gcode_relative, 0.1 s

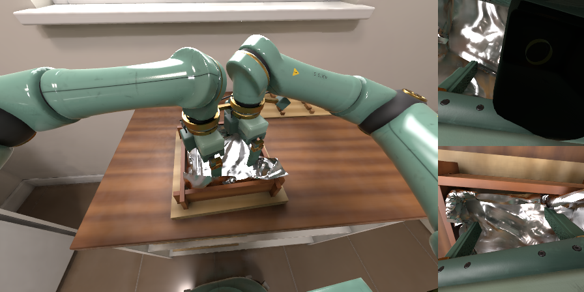R 496 -115 59, 0 1 -100, -96 -27 0, 110. L 467 -19 57, 0 -1 -100, -96 -26 0, 110. Base. Head -10 50. Camera 246 -13 374, 63 -11 -77, -17 -99 0

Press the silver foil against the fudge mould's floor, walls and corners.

T1 G91 G1 X-2.4 Y-0.8 Z-0.3 A0.0 B0.0 C-3.9 S110.0
T2 G91 G1 X4.1 Y1.1 Z-0.1 A0.0 B0.0 C-4.0 S110.0
